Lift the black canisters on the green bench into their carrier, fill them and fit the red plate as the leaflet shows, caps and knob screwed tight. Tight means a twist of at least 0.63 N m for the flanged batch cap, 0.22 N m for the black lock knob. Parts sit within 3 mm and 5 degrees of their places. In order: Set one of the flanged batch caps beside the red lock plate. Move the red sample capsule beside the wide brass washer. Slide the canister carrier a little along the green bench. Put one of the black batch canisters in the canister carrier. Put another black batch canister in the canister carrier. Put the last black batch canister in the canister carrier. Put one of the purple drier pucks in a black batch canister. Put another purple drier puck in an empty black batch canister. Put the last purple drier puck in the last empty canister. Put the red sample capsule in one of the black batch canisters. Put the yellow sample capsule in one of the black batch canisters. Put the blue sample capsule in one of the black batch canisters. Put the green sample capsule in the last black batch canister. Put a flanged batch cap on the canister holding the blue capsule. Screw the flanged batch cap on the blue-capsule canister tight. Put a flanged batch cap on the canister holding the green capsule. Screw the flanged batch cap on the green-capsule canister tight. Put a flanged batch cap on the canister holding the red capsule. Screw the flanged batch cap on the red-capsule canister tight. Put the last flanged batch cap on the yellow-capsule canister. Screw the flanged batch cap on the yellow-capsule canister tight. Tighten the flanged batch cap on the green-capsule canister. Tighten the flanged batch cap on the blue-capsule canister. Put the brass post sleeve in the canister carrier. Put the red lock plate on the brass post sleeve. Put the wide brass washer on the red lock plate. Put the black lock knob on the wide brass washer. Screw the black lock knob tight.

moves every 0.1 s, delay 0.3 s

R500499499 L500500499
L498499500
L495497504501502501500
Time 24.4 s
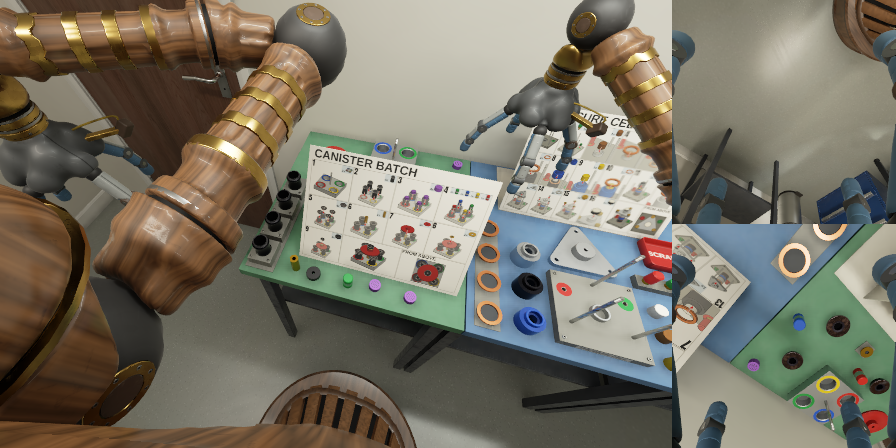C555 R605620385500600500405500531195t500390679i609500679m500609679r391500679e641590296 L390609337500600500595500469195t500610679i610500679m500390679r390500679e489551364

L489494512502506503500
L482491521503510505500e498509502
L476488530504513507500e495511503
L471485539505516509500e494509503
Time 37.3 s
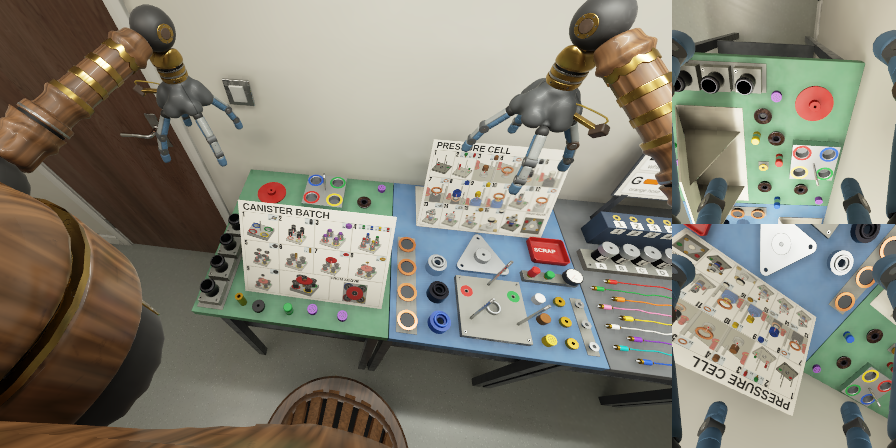C555 R604621384499600500405499531195t500390679i609500679m500609679r391500679e640590294 L403636419499600500436500577195t500610679i610500679m500390679r390500679e356586328

hold
hold
hold
hold
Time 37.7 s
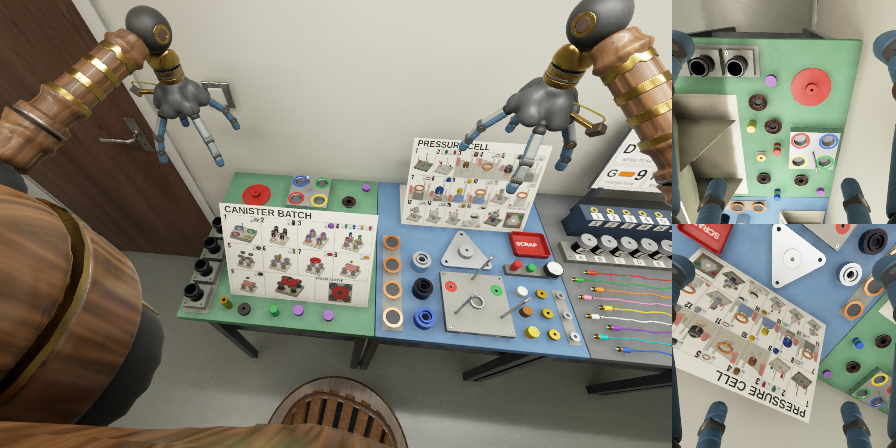C555 R605619385500600500405500531195t500390679i609500679m500609679r391500679e642590296 L404637419500600500436500577195t500610679i610500679m500390679r390500679e358586328

hold
hold
R497498498
hold
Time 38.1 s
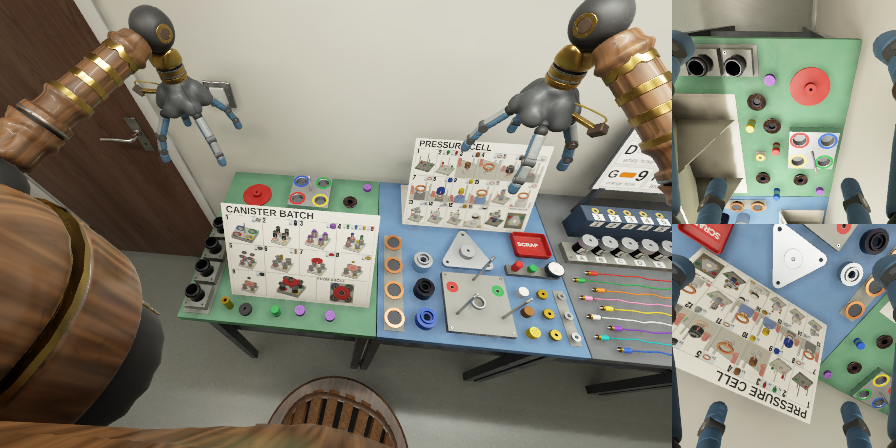C555 R606620385500600500405500531195t500390679i609500679m500609679r391500679e641590295 L405637419500600500436500577195t500610679i610500679m500390679r390500679e357586327

L507498497t500494500i494500500m500506500r506500500e503495506
L517496495500501500500t500489500i489500500m500511500r511500500e501485506
R503500498 L527498492500503500500t500489500i488500500m500512500r512500500e503486508
L534504489500504500500t500491500i489500500m500511500r511500500
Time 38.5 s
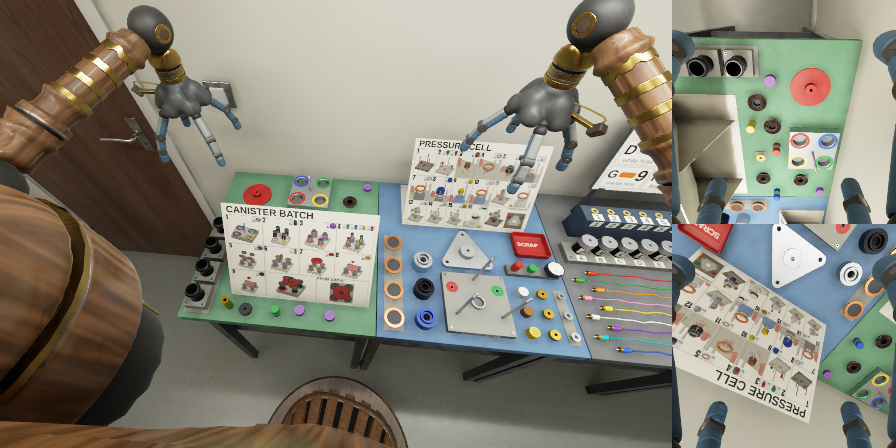C555 R605620385500600500405500531195t500390679i609500679m500609679r391500679e642590295 L405637419500600500436500577195t500609679i610500679m500390679r390500679e358585328

L538512487500504500500t500494500i489500500m500511500r511500500
L537518488500505500500t500495500i489500500m500511500r511500500
L535522489500506500500t500494500i489500500m500511500r511500500
L534525489500506499500t500493500i489500500m500511500r511500500e513514510
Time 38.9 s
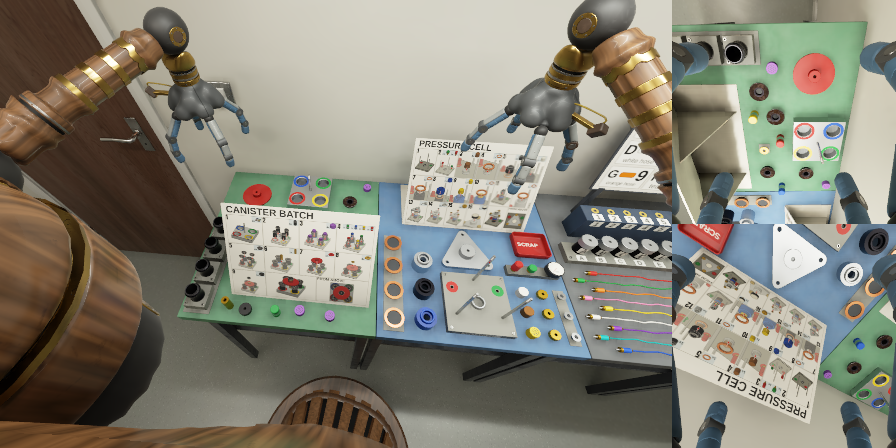C555 R606620385500600500405500531195t500390679i609500679m500609679r391500679e641590295 L417638416500600500439500580170t500596679i594500679m500406679r406500679e359584331

L532527489500507499500t500492500i489500500m500511500r511500500
L529529490500507500500t500492500i489500500m500511500r511500500
L527532491500507500500t500491500i488500500m500512500r512500500
L524534492501506499500t500491500i488500500m500512500r512500500
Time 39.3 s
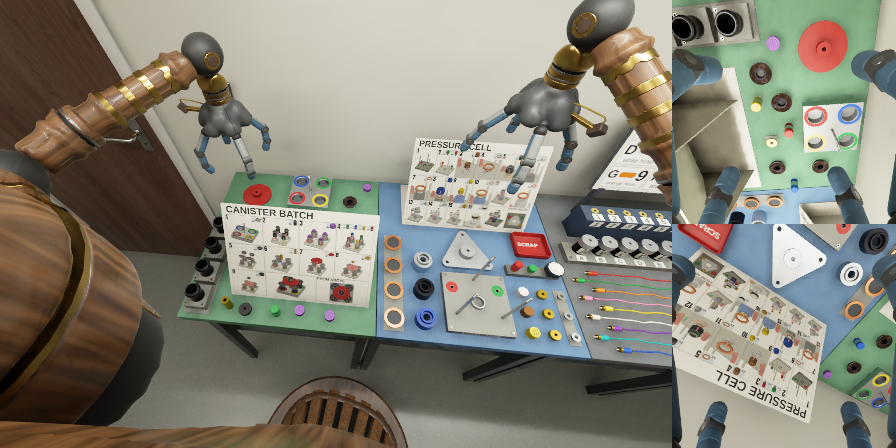C555 R605620385500600500405500531195t500390679i609500679m500609679r391500679e641591295 L432649411500600500447500585149t500588679i581500679m500419679r419500679e364591334

L520537493501506499500t500491500i488500500m500512500r512500500
L517538494500507500500t500491500i488500500m500512500r512500500e512517504
L514539494500506500500t500490500i488500500m500512500r512500500e511515504
L512540495501506500500t500488500i488500500m500512500r512500500
